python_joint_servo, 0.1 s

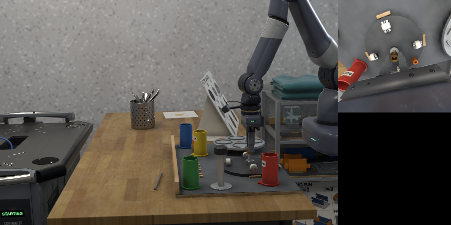R joints -10 40 114 0 26 13, 388 60 86, 0 0 -100, -4 -100 0, 21. Torso joints 520. Base. Camera 752 1704 534, -5 -98 -19, -100 6 -3
arm.servo_j([-0.180, 0.696, 1.985, 0.001, 0.462, 0.219])
arm.gripper.move(0.021)
torso.move(0.520)
base.move(0.000, 0.000, 0.000)

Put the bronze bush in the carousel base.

arm.servo_j([-0.179, 0.706, 1.985, 0.001, 0.451, 0.219])
arm.gripper.move(0.017)
